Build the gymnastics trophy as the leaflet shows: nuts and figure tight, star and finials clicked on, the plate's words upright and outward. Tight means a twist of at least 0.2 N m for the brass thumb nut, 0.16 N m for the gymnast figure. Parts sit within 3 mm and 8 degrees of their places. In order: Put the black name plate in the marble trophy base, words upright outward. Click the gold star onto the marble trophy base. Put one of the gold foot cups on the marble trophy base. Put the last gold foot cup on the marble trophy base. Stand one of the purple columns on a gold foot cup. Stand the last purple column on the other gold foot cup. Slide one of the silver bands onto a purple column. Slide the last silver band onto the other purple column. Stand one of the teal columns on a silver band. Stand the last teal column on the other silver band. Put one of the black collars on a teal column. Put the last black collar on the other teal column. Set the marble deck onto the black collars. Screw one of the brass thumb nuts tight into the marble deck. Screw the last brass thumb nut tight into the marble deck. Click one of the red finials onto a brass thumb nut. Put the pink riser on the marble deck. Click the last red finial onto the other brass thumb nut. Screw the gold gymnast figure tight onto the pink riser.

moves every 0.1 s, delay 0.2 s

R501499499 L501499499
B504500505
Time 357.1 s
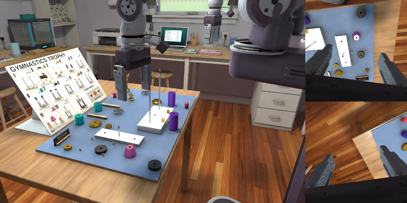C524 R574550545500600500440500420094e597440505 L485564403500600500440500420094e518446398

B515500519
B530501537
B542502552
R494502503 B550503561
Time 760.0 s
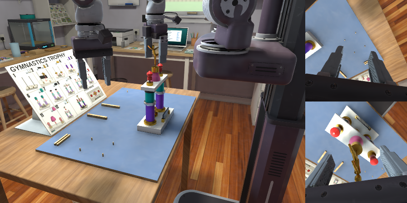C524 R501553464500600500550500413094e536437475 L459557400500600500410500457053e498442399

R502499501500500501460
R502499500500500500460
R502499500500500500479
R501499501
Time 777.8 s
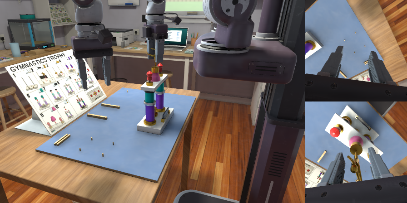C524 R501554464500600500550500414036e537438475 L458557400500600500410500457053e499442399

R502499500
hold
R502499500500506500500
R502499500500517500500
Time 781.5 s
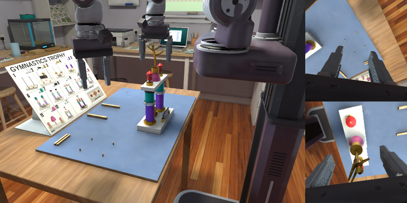C524 R501554464500600501406500534094e537438475 L459557400500600500410500457053e499442399

R502499501500446500500
R502499500500447500500
R501499500500447500500
R501499500500447500500
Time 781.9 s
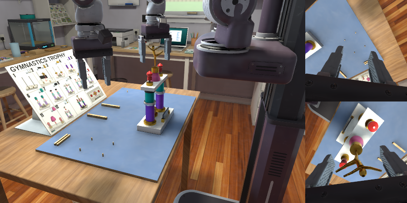C524 R501554464500600500414500449094e537438475 L458557400500600500410500457053e499442399

R501499500500447500500
R501499500500446500500
R502499501500446500500
R502499501500453500500
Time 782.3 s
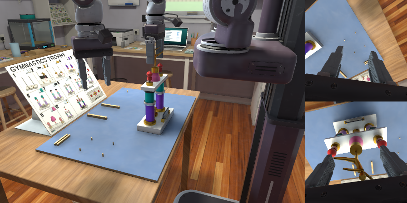C524 R501554464500600500475500403094e537438475 L459557400500600500410500457053e499442399

R501499500500463500500
R501499500500476500500
hold
hold
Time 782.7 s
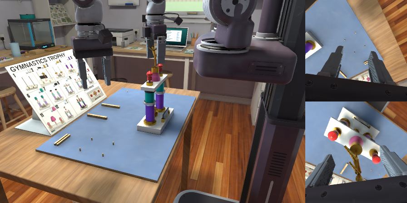C524 R501554464500600500542500409094e537438475 L459557400500600500410500457053e499442399

hold
R501499500500500500460
R501499500500500500460
R502500500500500500460
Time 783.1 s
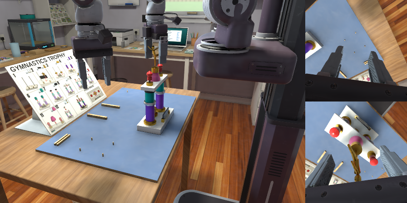C524 R501554464500600500550500413094e537438475 L459557400500600500410500457053e499442399

R502500501500500500460
R502499501500500500460
R501499501
hold
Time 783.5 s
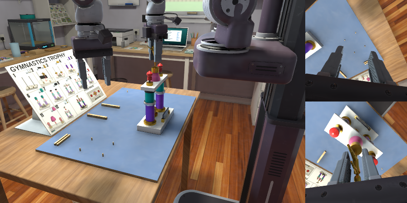C524 R501554464500600500550500414014e537438475 L459557400500600500410500457053e499442399

hold
R501499501500506501500
R501499501500516501500
R501499501500530500500
R501499501500543500500
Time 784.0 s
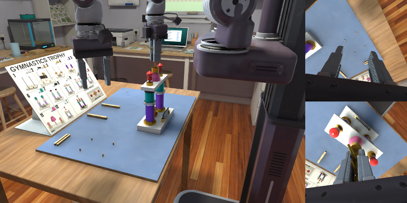C524 R501554464500600500547500412013e537438475 L459557400500600500410500457053e499442399

R501499501500551500500
R502499501500553501500
R502499501500553501500
R502499501499553500500
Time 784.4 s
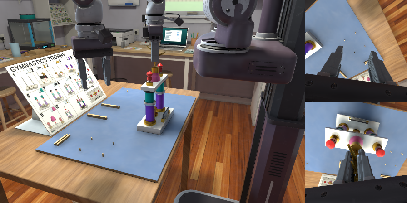C524 R501554464500600500492501400013e537438475 L459557400500600500410500457053e499442399

R502499500499554500500
R502500500500554501500
R502500501500554501500
R502500500500554500500
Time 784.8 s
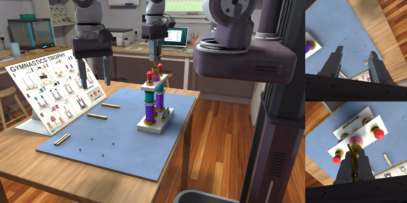C524 R500554464500600500431500427013e537438475 L458557400500600500410500457053e499442398

R502500500500554500500
R502500500500553501500
R502500500500553501500
R502500500500554500500
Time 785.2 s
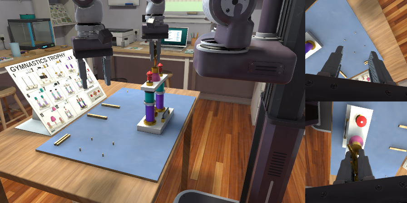C524 R500554464500600500400500508013e537438475 L459557400500600500410500457053e499442399

R502500500500548500500
R502499500500537500500
R502499500500524500500
hold
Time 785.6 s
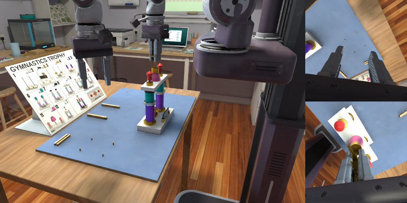C524 R501554465500600500427500569013e537438475 L459557400500600500410500457053e499442399

hold
hold
R501499499500500500540
R501499499501500500540
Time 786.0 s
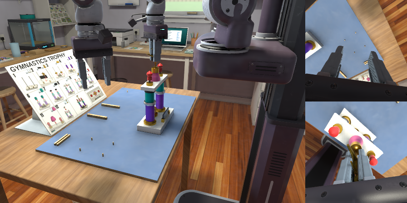C524 R501554465500600500450500586013e537438475 L459557400500600500410500457053e499442398

R501499500500500501540
R501499501500500501540
R501500501500500500534
hold
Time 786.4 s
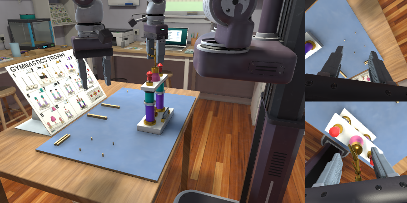C524 R501554464500600500450500587074e537438475 L459557400500600500410500457053e499442398

R501499500500494500500
R501499500500484500500
R502499500500470500500
R502499501500457500500
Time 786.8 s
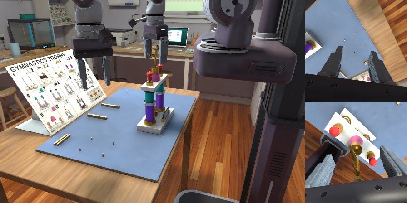C524 R500554464500600500445500583094e537438475 L458557400500600500410500457053e499442399

R501499501500449500500
R501500501500447500500
R502500500500447500500
R502499500500447500500
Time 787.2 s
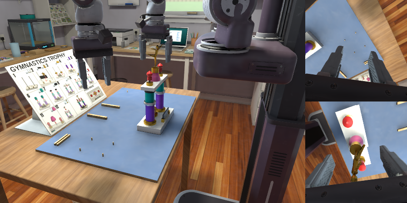C524 R501554464500600501410500543094e537438475 L459557400500600500410500457053e499442399

R502499500500447500500
R502499501500446500500
R501499501500446499500
R501499500500447499500
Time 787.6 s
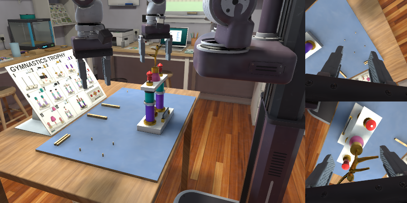C524 R501554464500600501409500458094e537438475 L459557400500600500410500457053e499442399

R501500500500447500500
R501500500500447500500
R501499501500446500500
R501499501500446500500
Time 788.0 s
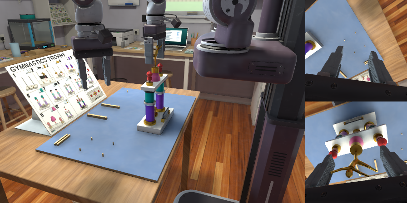C524 R501554464500600500457500410094e537438475 L458557400500600500410500457053e499442399

R501499501500453500500
R501499500500463500500
R501499500500476500500
hold
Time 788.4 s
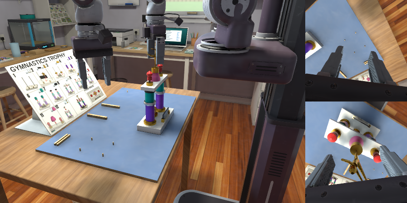C524 R501554464500600500537500407094e537438475 L459557400500600500410500457053e499442399

R502500501500498500500
hold
R501499500500500500460
R501499500500500500460
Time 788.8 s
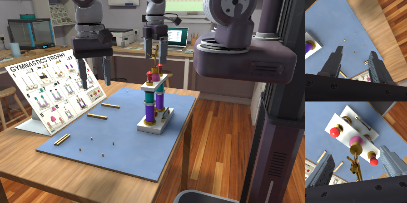C524 R501554464500600500550500414094e537438475 L459557400500600500410500457053e499442399

R501499500500500500460
R502499501500501500460
R501499501500501500460
R501500500500500500476
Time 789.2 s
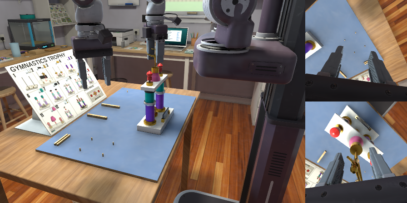C524 R501554464500600500550500414039e537439475 L459557400500600500410500457053e499442399

R501500500
hold
R501500500500506500500
R501500500500516500500
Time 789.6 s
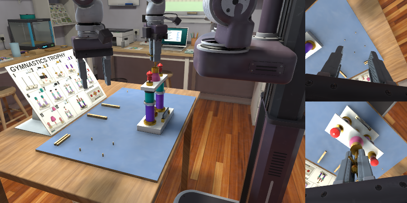C524 R501554465500600500550500413013e537439475 L459557400500600500410500457053e499442399

R501500500500530501500
R501500500500543501500
R501500500500551500500
R501500500500553500500
